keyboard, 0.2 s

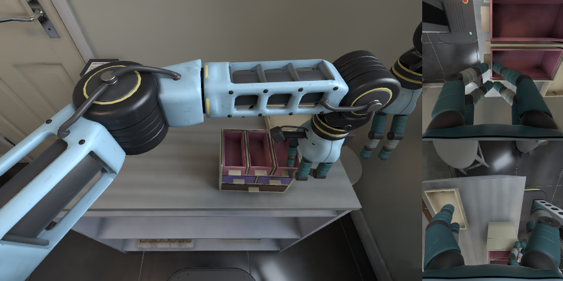R 342 351 300, 0 100 0, -5 0 -100, 112, tips 19 -71 129, 19 71 129, -19 71 129, -19 -71 129. L 195 390 222, 0 100 0, 4 0 100, 5, tips 19 7 131, 19 -15 131, -19 -6 131, -19 8 131. Base. Head 0 53. Camera 528, 0 80 60, 100 0 0

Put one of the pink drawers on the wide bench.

L> x5 thumb 0 -9 -2 index 0 9 -3 middle 0 8 -5 ring 0 -6 -5
